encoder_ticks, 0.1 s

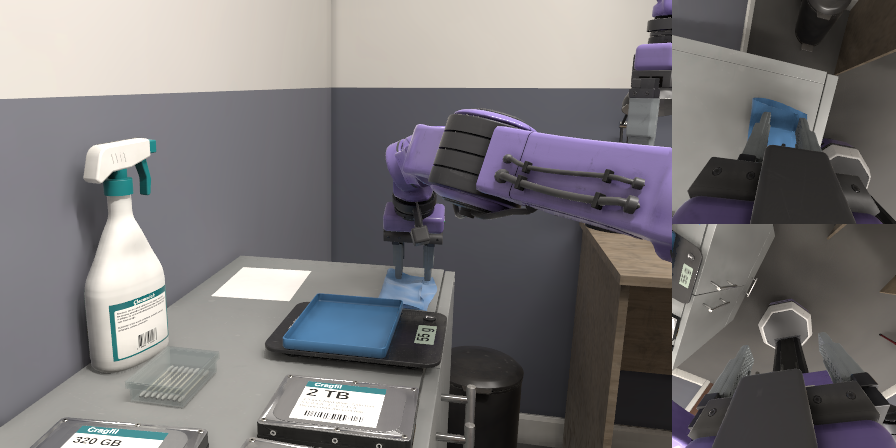R joints 142 28 76 108 102 108 -141, 357 -40 257, 0 0 -100, 0 -100 0, 94. L joints 95 9 70 43 -49 -71 8, 711 60 23, 27 -24 -93, -68 -73 -1, 38. Torso joints 629. Camera -69 699 337, 83 -51 -23, -53 -85 0
3660,2364,2912,3275,3207,3276,446,94,3132,2148,2850,2542,1489,1237,2135,38,629

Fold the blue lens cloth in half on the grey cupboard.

3660,2363,2912,3275,3207,3276,446,94,3157,2148,2844,2546,1520,1171,2163,38,629
